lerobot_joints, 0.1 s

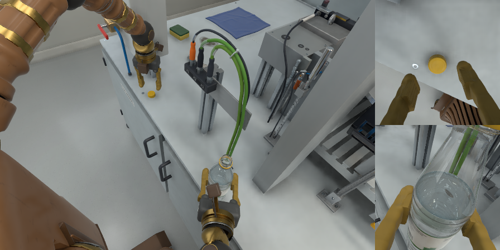R joints 87 8 50 112 -19 58 -60, 429 112 104, 63 69 -35, 74 -67 0, 59. L joints 117 41 -9 69 -13 -41 14, 451 570 61, 0 0 -100, 71 -71 0, 52. Torso joints 355. Camera 225 -29 630, 34 50 -80, 84 -53 3
{"right_j1.pos": 87.5, "right_j2.pos": 8.0, "right_j3.pos": 49.6, "right_j4.pos": 111.8, "right_j5.pos": -18.6, "right_j6.pos": 58.0, "right_j7.pos": -60.0, "right_grip.pos": 59, "left_j1.pos": 116.9, "left_j2.pos": 40.9, "left_j3.pos": -8.8, "left_j4.pos": 69.5, "left_j5.pos": -12.6, "left_j6.pos": -40.6, "left_j7.pos": 13.5, "left_grip.pos": 52, "t1.pos": 355.3}

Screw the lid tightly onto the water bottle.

{"right_j1.pos": 87.4, "right_j2.pos": 8.0, "right_j3.pos": 49.6, "right_j4.pos": 111.8, "right_j5.pos": -18.7, "right_j6.pos": 58.0, "right_j7.pos": -59.9, "right_grip.pos": 49, "left_j1.pos": 112.6, "left_j2.pos": 41.2, "left_j3.pos": -6.7, "left_j4.pos": 67.4, "left_j5.pos": -11.8, "left_j6.pos": -39.4, "left_j7.pos": 13.1, "left_grip.pos": 52, "t1.pos": 355.3}
